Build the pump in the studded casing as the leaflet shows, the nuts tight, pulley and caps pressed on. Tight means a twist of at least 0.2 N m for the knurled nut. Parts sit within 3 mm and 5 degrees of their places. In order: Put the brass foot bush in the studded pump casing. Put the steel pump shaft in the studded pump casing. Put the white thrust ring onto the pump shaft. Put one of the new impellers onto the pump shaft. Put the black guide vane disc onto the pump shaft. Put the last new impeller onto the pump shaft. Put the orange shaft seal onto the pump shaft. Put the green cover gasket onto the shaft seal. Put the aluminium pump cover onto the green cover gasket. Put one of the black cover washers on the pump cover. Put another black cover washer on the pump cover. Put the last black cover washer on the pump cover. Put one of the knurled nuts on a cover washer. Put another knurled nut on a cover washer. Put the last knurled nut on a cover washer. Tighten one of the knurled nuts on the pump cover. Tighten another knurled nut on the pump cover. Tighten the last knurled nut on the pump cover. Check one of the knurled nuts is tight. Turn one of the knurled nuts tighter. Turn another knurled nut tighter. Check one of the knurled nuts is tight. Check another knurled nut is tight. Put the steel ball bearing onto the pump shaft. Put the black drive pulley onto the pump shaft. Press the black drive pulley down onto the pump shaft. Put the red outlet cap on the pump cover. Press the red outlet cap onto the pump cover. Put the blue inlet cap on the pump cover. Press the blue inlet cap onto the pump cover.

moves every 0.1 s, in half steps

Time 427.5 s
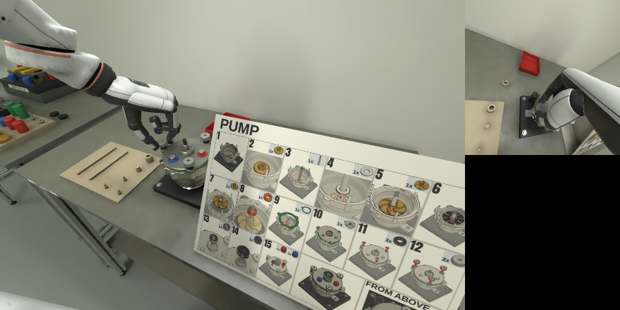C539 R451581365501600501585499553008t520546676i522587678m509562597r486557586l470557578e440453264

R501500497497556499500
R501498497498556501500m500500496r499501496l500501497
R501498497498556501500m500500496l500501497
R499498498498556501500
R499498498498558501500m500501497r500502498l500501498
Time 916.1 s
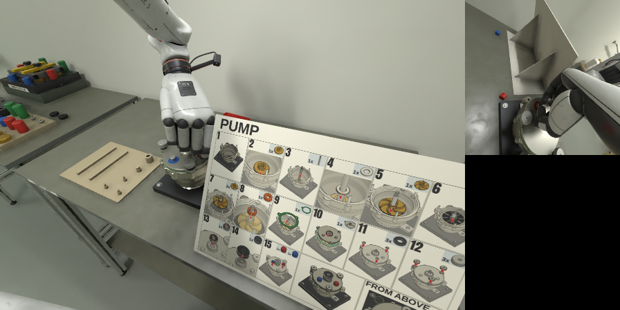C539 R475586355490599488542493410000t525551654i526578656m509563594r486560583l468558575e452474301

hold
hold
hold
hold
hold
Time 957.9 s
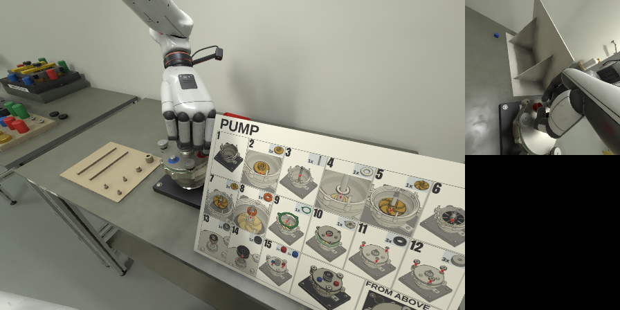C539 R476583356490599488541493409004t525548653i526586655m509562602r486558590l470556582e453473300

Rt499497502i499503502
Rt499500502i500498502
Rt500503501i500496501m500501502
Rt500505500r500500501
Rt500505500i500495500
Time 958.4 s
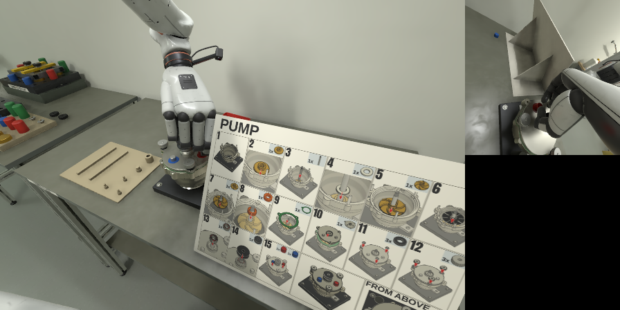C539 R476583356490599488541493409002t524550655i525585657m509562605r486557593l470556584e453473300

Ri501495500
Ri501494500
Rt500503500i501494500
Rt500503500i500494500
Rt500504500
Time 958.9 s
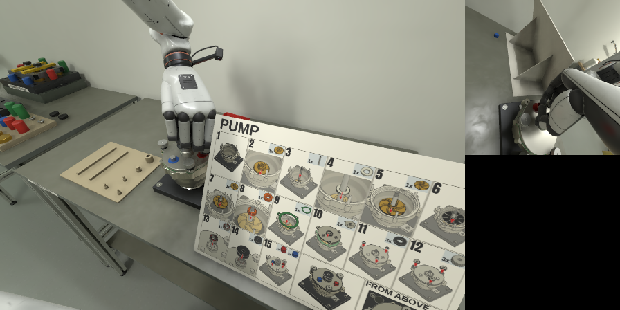C539 R476583356490599488541493409000t524555655i526577657m509562605r486557594l470556584e453473300

Rt500504500
Rt500500499
R501502497t501504498i501494497m500500499r500500498l500500499
R502506499t502510494i503488493m500500496r500500496l500500496
R500506500t503516491i504483489m500500495r500500496l501500496
R500506500t502517491i503483490m500500495r500500496l501501496
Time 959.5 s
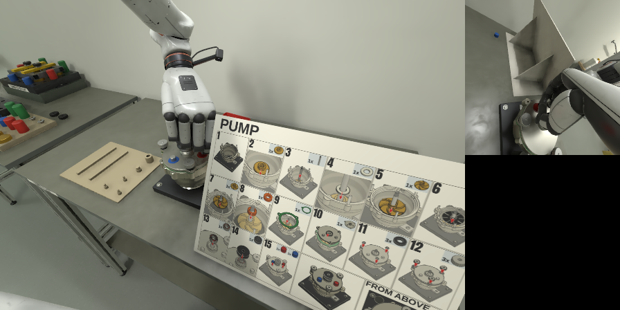C539 R476584356490599489541493409000t525558654i528573656m509562602r486557591l470556581e453473300

R501508497m500500495r500500496l501501496
R501508497m500500496r500501496
Rm500500496r500501496l500501497
Rm500500496r500501496l500501497
Rm500500496r500501496l500501497
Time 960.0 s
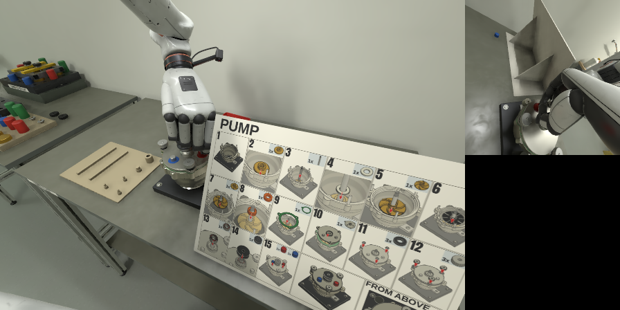C539 R476584356491599489541494409000t524558653i527572655m509562595r486558585l470558576e453473300

Rm500500496r500501496l500501497
R499508498m500501496r500501497
R499512498r500502497l499501498
R499514498m500502498
R499516498
R500518500r499501499
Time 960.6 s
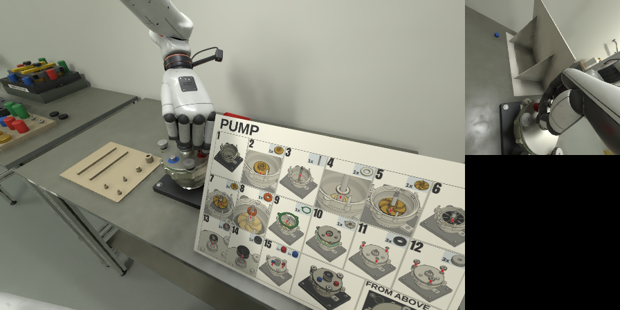C539 R476584356491599489541494409000t524558653i527572654m509564589r486561579l469559572e453473300

R500520500
Rt503516492
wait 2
R500510500t502512495i502488495
R500500500t502509497i501491497m500500499
R500492500t501506498i501494499
R501488497t501505498i501494498
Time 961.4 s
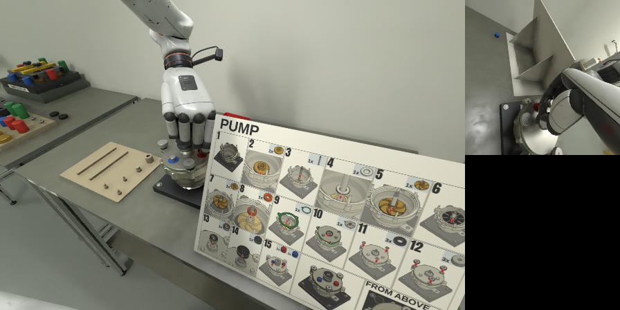C539 R476583356491599489541494409000t524557654i527573656m509564588r485561579l469559572e453473300

R500488496t501502498i500498498m500500503r500499502l501499502
Rt501501499i500501499m500498510r500498505l501498505
R500498496t501493500i499510500m500499511r500497512l502496509
R500502496t500487503i498515501m499498512r500498507l501497510
R501506497t500487501i498514501
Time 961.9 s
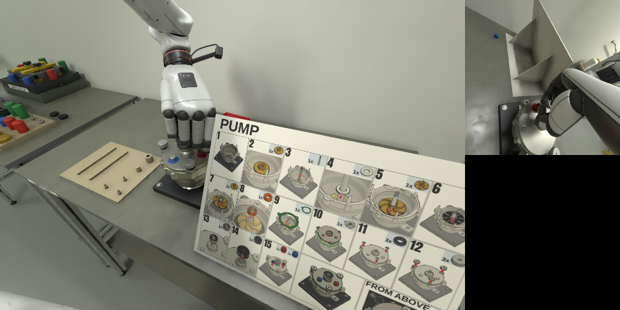C539 R476582355490599488541493409000t525551654i526582656m509562600r485558589l470555581e453473300

R501510497m500499505r500500503l500500503
R501512497m500500503l500500502
R498512496
R498510496r500500503
R501510497
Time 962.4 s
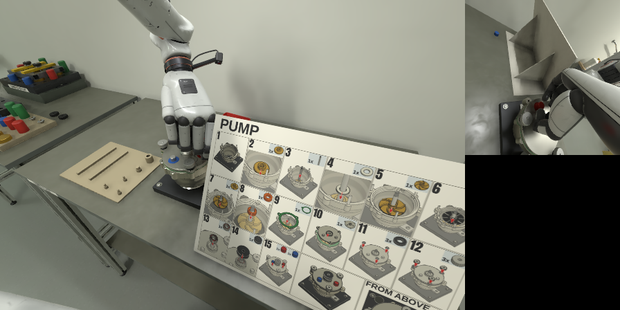C539 R476585355490599488541493409012t524543655i525590657m509561605r486558592l470555585e453474301

R502508499
R501506497
R501502497
hold
hold
R499500498
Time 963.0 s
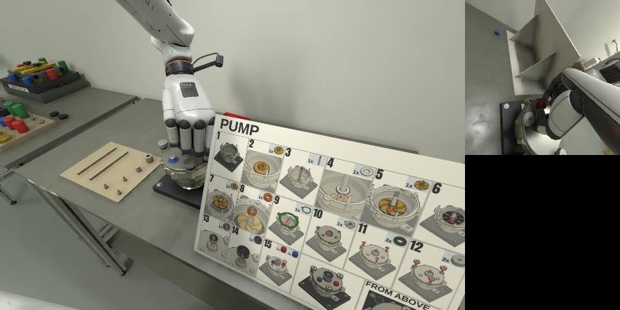C539 R476587355490599488541493409012t524543655i525590657m509561605r486557594l470555585e453474301

R499502498
hold
hold
Rt500503500i500496500
Rt500505500i501494500
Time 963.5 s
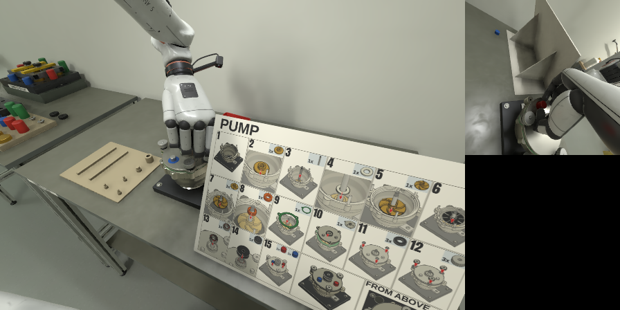C539 R476587355490599488541493409010t524544655i525589657m509561605r486557594l469555585e453474301

hold
Rt500503500
Rt500503500
R501500497t500500499i500497499m500500498r500500498l501501498
Rt500501498i500496498m500500496r500500496l501501497
Rt500501499m500500496r500500496l501501496
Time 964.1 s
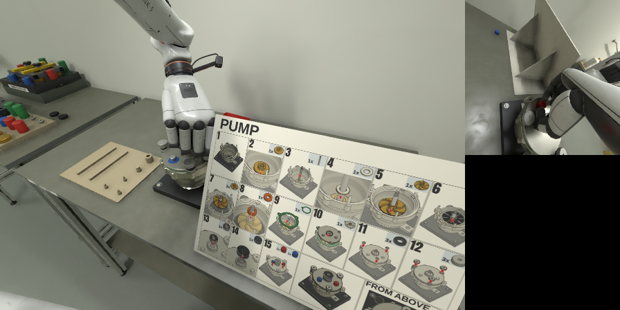C539 R476588355490599488541493409005t524546655i526584657m509562604r486557593l469556583e453474301

Ri500497499m500500496r500500496l501501496
Rm500500497r500501497
hold
Rt500502499m500500498r500501498
hold
Rt500501500i499500500m500500506r500499506l501499505
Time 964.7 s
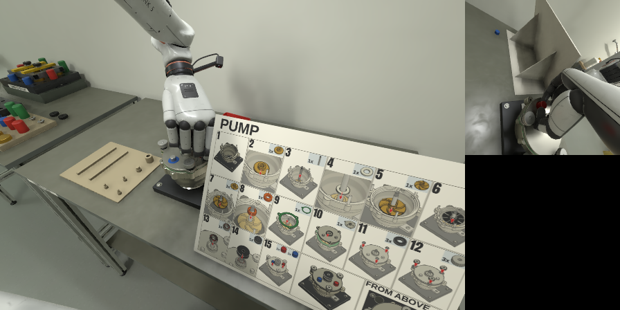C539 R476588355490599489541493409004t524547654i526582657m509562599r486558587l469557580e453474301

Rt501503499i500498499m500500505r500499504l501499503
Rm500500501r500500501l501500501
Rm500500497r500501497l500501497
Rm500500496r500501497
Rm500500497r500500498
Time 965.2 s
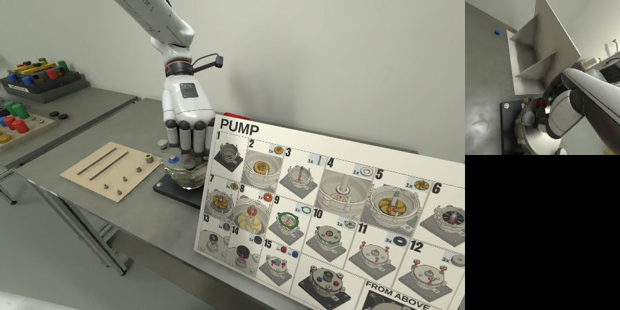C539 R476587355490599488541493409004t525547654i526582656m510562600r486558589l469557580e453474301

Rt500502500l501500499
Rr499500499l501500499
hold
Rm499500499
Rr500500499
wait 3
Rt500503499
hold
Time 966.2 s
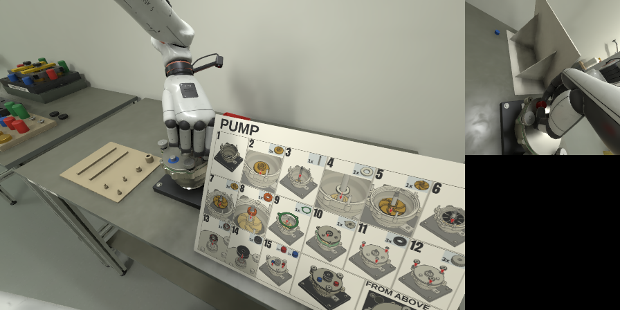C539 R476587355490599488541493409004t525547655i526582657m509563599r486558587l469557579e453474301

hold
hold
hold
hold
hold
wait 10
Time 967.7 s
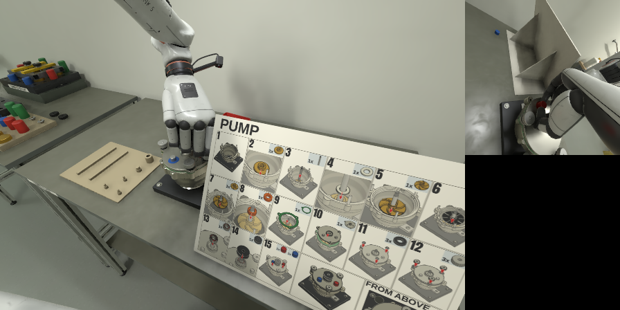C539 R476587355490599488541493409004t524547655i526582657m509563599r486558587l469557579e453474301

hold
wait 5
Ri500498499
hold
hold
hold
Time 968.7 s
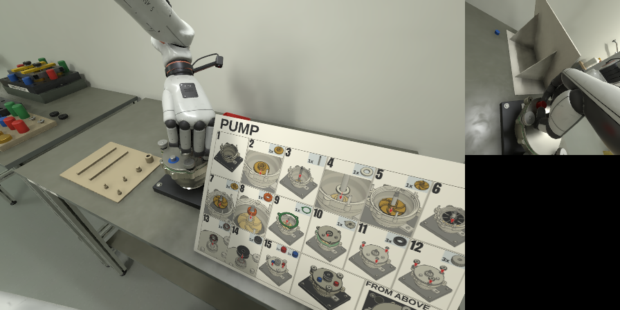C539 R476587355490599488541493409004t524548655i526582656m509562599r486558587l469557579e453474301

hold
hold
hold
hold
hold
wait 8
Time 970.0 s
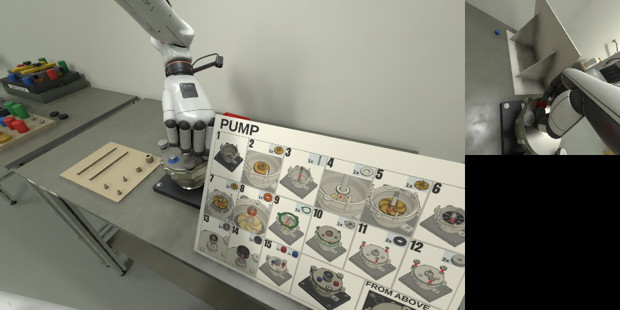C539 R476587355490599488541493409004t524548655i526582656m509562599r486558587l469557579e453474301

hold
hold
hold
hold
hold
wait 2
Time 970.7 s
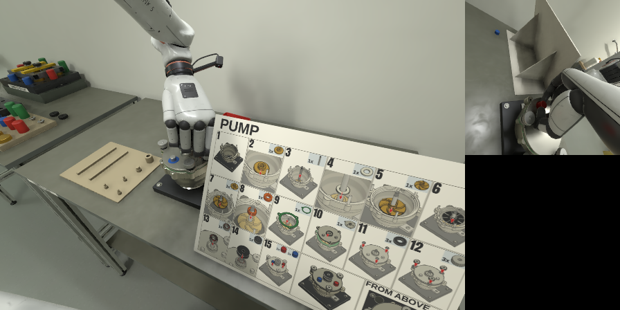C539 R476588355490599488541493409004t524548655i526582657m509562599r486558587l469557579e453474301

hold
hold
R501498497
R501496497
hold
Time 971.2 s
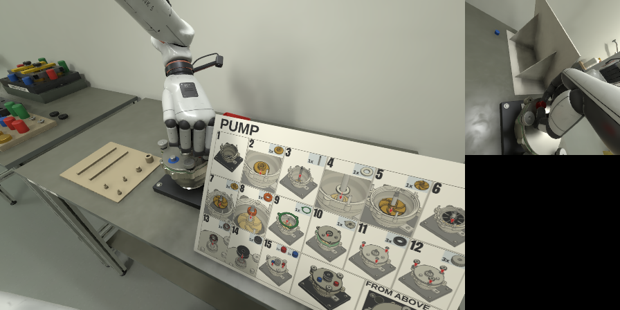C539 R476587355490599488541493409003t524548655i526582656m509562598r486558587l470557579e453474301

R501496497
R501494497
hold
R499496498
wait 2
Rt500502499
Rt500501500i500499500
Rt500499500i500501500
Rt500498500i500502500
Rt500497500i500503500
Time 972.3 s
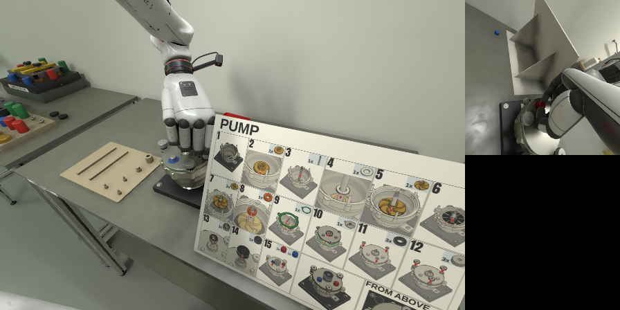C539 R476587355490599488541493409005t524547655i526583656m509562598r486558587l470557579e453474301

Rt500496500i499505500m500500501r500500501l500500501
Rt500496500i499506500m500500504r500500503l500500502
Rt500498500m500500505l500499503
Rm500500505r500499505l500499504
hold
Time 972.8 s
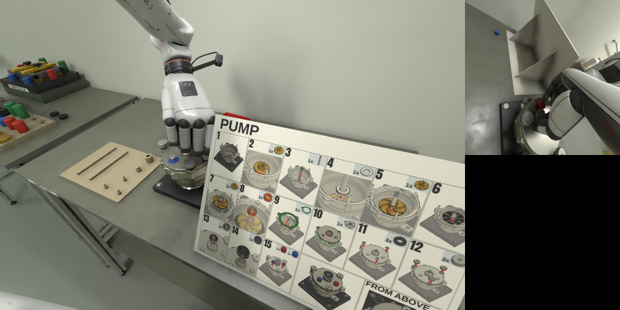C539 R476587355490599488541493409012t524543655i525590657m509562604r486557591l470556583e453474301

R501498497m500500502
R501494497r500500501l500500501
R502488499r500500501
R502482499
R504480498
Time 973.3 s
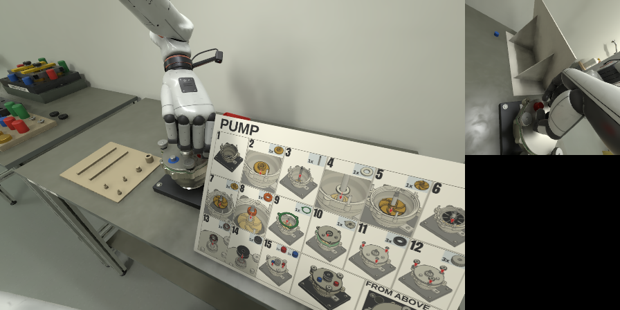C539 R476584355490599488541493409012t524543655i525590657m509562605r486557594l470556585e453473300

R504474498
R507470501t500499500i500502500
R525464514500496500500
R547460530500494500500t500498500
R564474546500490500500
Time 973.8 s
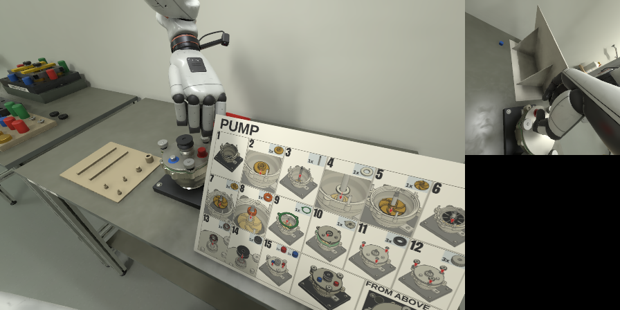C539 R483575360490599489544494410014t524542655i525592657m509562605r486557594l470556585e454473300

R572492553500488500500i500501500
R579500549500486500500
R580502538502484499500
R585506526502484499500
R591512519501482497500
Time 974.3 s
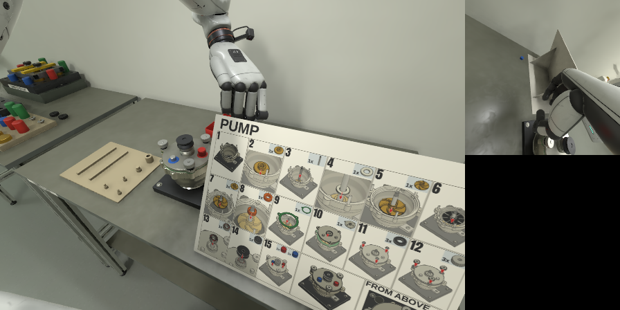C539 R506575371491599486556493418015t524541655i525593657m509562605r486557594l470556585e462483308

R590518512503480496500
R590520508504480498500
R587520498502482499500
R584520488501484497500
R584520479503484496500
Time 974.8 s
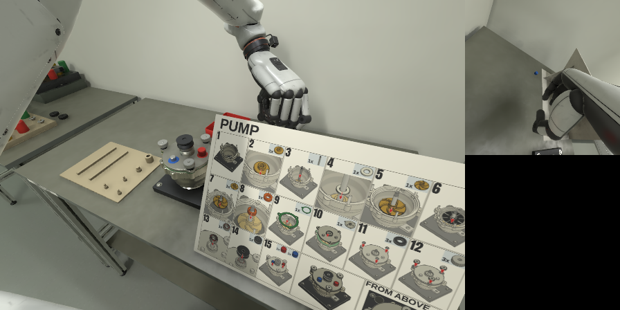C539 R530581371494599485569493428016t524541655i525593657m509562605r486557594l470556585e471488309

R584520470504484498500
R582518462504484498500
R578516455501484497500
R575518453501484497500
R573520449501484497500
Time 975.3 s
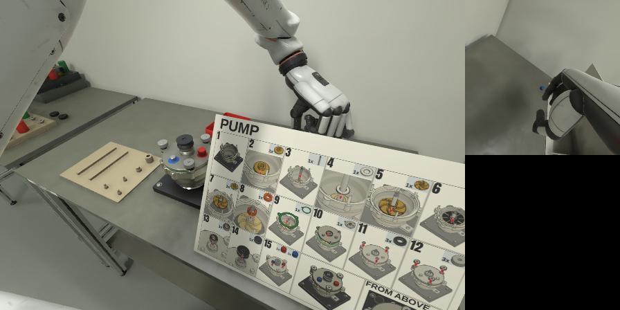C539 R552587360496599485579494439015t524541655i525593657m509562605r486557594l470556585e479485303

R567522447501486497500
R564524445501486497500
R563528438501488497500
R565528429501492497500
R561530426502494499500
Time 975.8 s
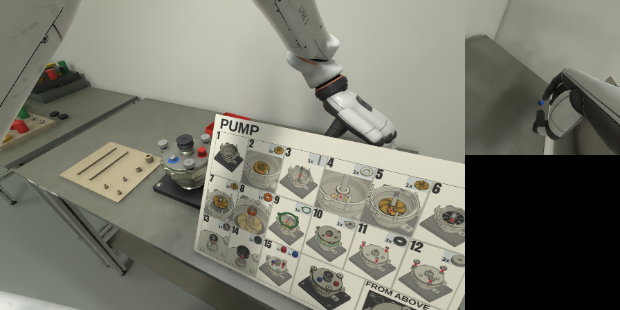C539 R570594343498599485585494448015t524541655i525593657m509562605r486557594l470556585e486482295

R555530427502494499500
R542534429501492497500
R527540434501492497500
R509544448
R496546462499498498500
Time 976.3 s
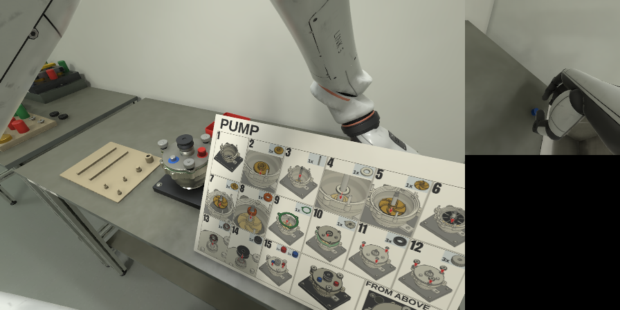C539 R579605327498599485588495453015t524541655i525593657m509562605r486557594l470556585e491480289

R492542475
R490532485
R492516493
hold
hold
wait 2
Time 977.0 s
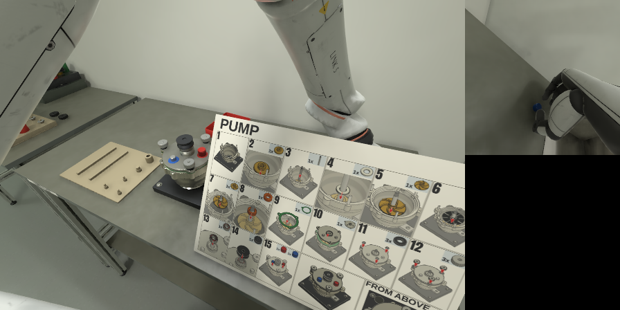C539 R578611324499599485588494454015t524541655i525593657m509562605r486557594l470556585e492481289

hold
R497496499
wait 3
R499500498
R500502500
R500504500
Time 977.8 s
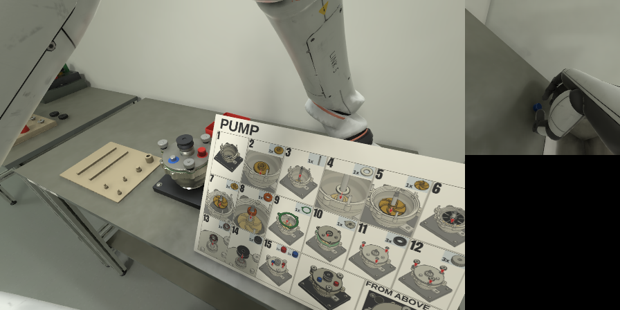C539 R578612324499599485588494454015t524541655i525593657m509562605r486557594l470556585e492482290

R499506498
R498508496
R498508496
R496508497
R497508499
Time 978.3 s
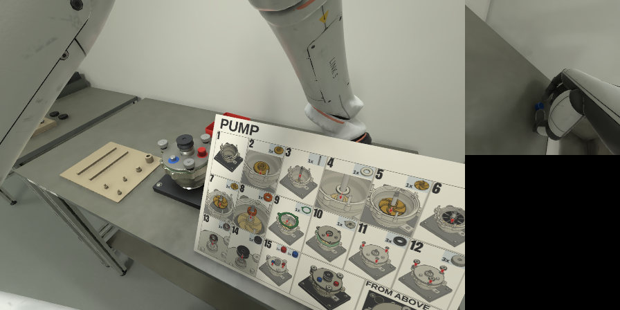C539 R578614324499599485588494454015t524541655i525593657m509562605r486557594l470556585e493483290

R497508499
R497506499
R497502499
R499500498
R499500498
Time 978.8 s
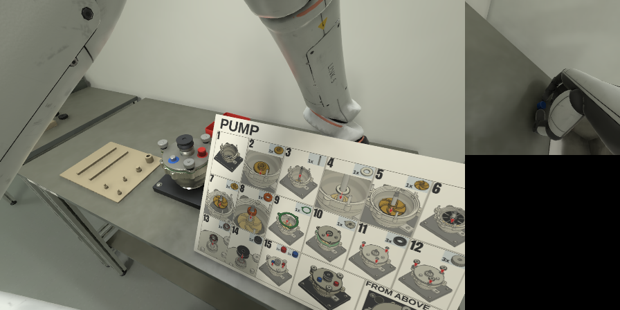C539 R577616325499599485588494454015t524541655i525593657m509562605r486557594l470556585e494484291

hold
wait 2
R498500496
R500502496
hold
R499500498
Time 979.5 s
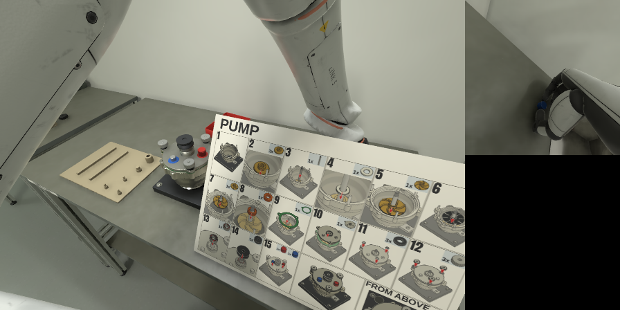C539 R578617324499599485588494454015t524541655i525593657m509562605r486557594l470556585e494484291

hold
Rt500503500i500497500
Rt500505500i500495500
Rt500505500i500495500
Ri501495500
Rt500502500
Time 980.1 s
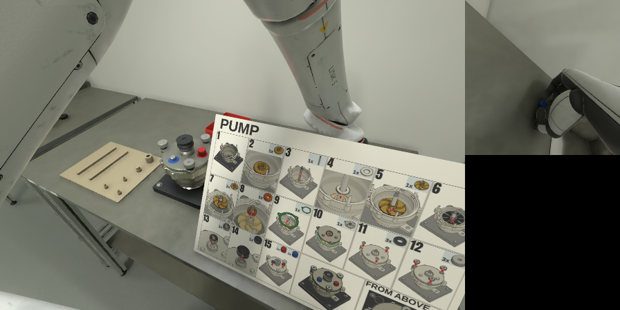C539 R578617324499599485588494454007t524546655i525587657m509562605r486557594l470556585e494484291

Ri500497500
Rt500498500i500499500
Rt500500499i500497499m500500498r500501498l500500499
Rm500500495r500500496l500500496
Rt500503499i500496499r500500496
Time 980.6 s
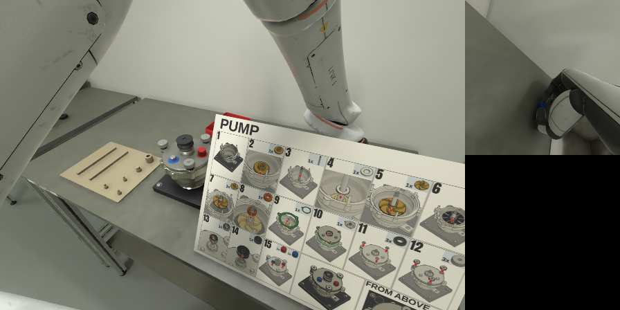C539 R578617324499599485588494454007t524546654i525585656m509562602r486557591l470556582e494484291

Rm500500495r500500496l501501496
Rm500500496r500500496l501501496
Rt501503499m500500496r500501496
Ri501497499m500500496r500501497l500501497
Rr500501497
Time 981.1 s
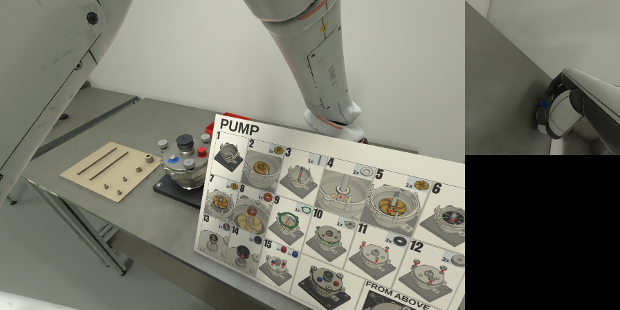C539 R578617324499599485588494454006t525546654i526584657m509562595r486558585l470557577e494484291

Rt500503499r500502498
R498496496
R498494496
R499490498
R500488500
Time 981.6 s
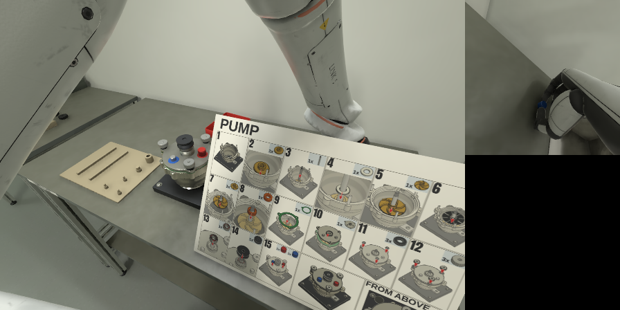C539 R578616324499599485588494454006t524546654i526584657m509562594r486559584l470558576e494484291

R500484500
R500480500
R498476501
R499476503
R498484501
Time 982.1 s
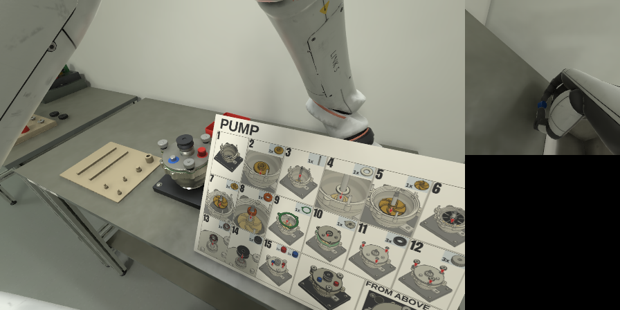C539 R578611325499599485588494454006t524546654i526584657m509562594r486559584l470558576e492482289

hold
hold
hold
R497488508
R497476520
R491462531500502500500
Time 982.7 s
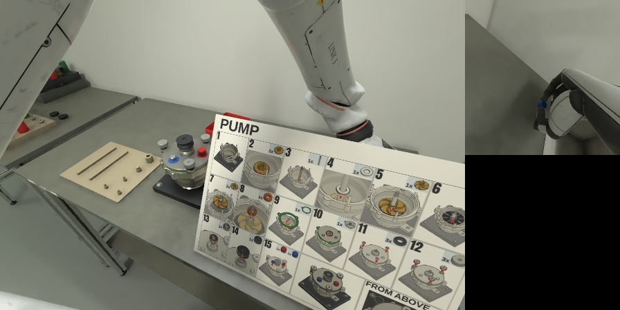C539 R578608328499599485588494453006t524546654i526584657m509562594r486559584l470558576e492481290

R488454542500504500500
R482448552500504500500
R474448558500504500500
R463452559500504500500
R452456560500504500500
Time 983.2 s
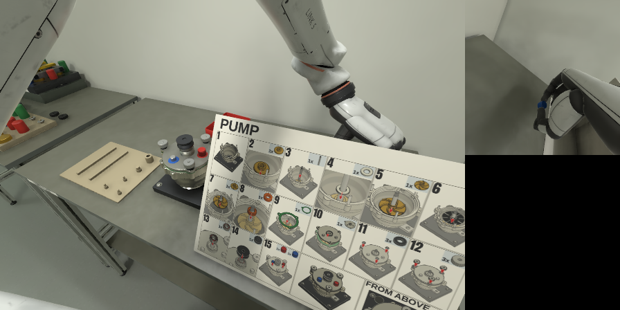C539 R571594344499599485586493450006t524546654i526584657m509562594r486559584l470558576e487481294

R443460561500504500500
R434464561501504502500
R429468559499504503500
R427472555498504501500
R426474549500504500500
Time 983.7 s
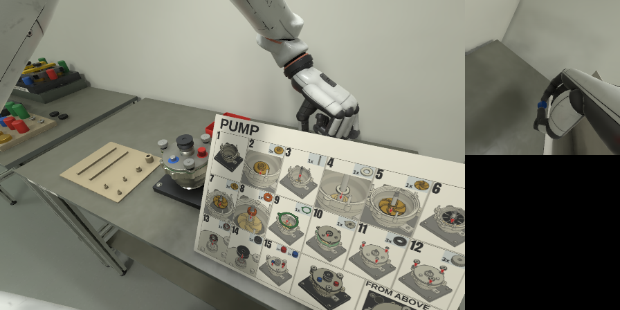C539 R552585360499599485584493446006t524546654i526584657m509562594r486559584l470558576e478482300

R425472538501504502500
R423468535501500502500
R419466535501496502500
R417468531499496503500
R416470530499496503500
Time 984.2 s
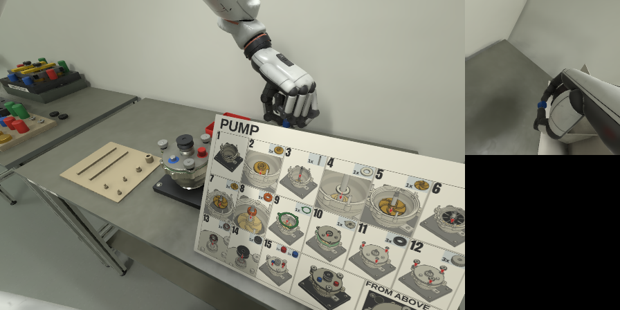C539 R530577370499599485585493447006t524546654i526584657m509562594r486559584l470558576e468479302

R416472530501496502500
R413474527501496502500
R415480519499494503500
R415486514498494501500
R413490506500490500500
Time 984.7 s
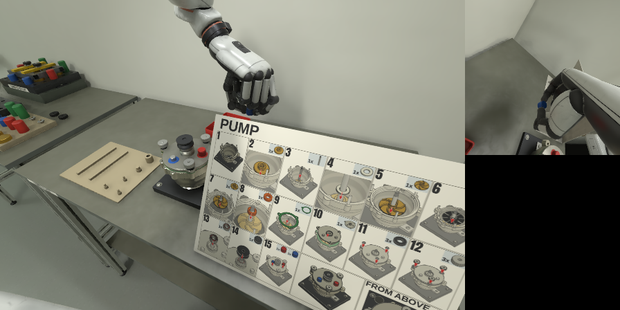C539 R506571377500599485587493452006t524546654i526584657m509562594r486559584l470558576e458476302

R410492499501486502500t502503500
R407492489499486503500
R405494481499484503500
R406496474501484502500
R414494468501486502500
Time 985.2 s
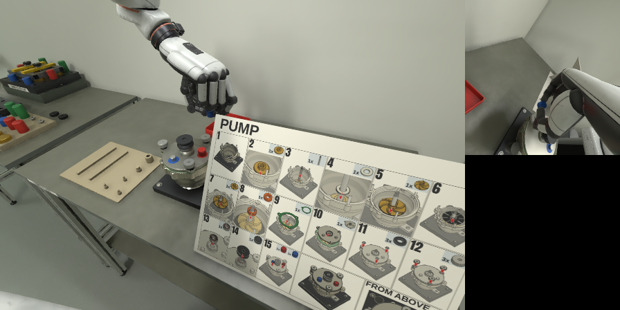C539 R481570373502599486594493465006t526546655i526584657m509562594r486560584l470558576e447468295

R422496461498486501500
R429500453498486501500
R434502437499486503500
R441502425499488503500
R459506429499490503500
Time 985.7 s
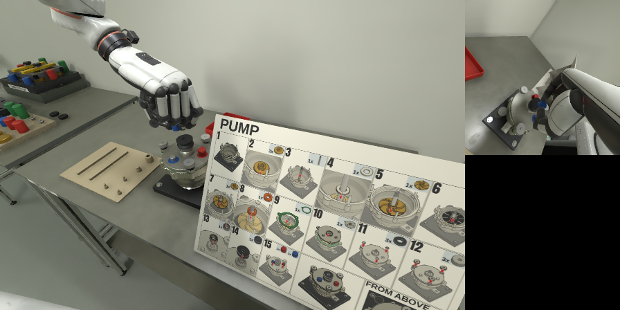C539 R462571357504599486597493478006t526546655i526584657m509562594r486560584l470558576e440460281

R477510442498494501500
R491518460498498501500
R496524475
R498526487
R500522496
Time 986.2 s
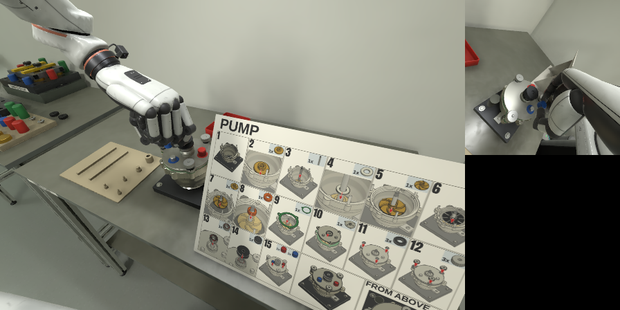C539 R460577350504599486598493480006t526546655i526584657m509562594r486560584l470558576e439457276

R501520497t499503499
R502520499
R502516499
R502514499
R502512499
